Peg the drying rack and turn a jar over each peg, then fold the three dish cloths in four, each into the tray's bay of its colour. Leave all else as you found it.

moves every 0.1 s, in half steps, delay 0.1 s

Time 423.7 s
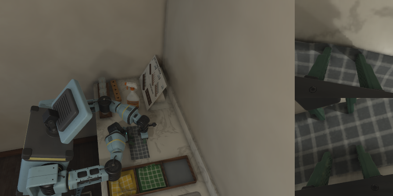C546 R479843478554584509517500401044e455793397 L499845482502600500518500402045e429785518

hold
hold
L500504500
R500508500 L500508500
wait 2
R500508500499500502495 L500506500499500502494
hold
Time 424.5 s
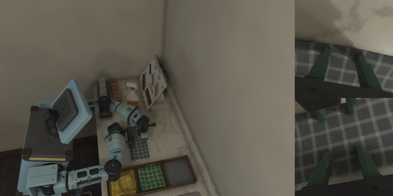C546 R479844478554584509517500401044e455793397 L498845482502600500518500402045e429785518

hold
R501508498500500500497
hold
hold
R502508501499500502497 L501506498500500500494
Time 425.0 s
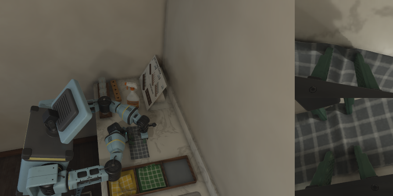C546 R479844478555583510517500401036e455793396 L498845482502600500518500402039e429785517

hold
R501508498499500502497
L502506501
R501508498497500501497 L502506501500500500495
hold
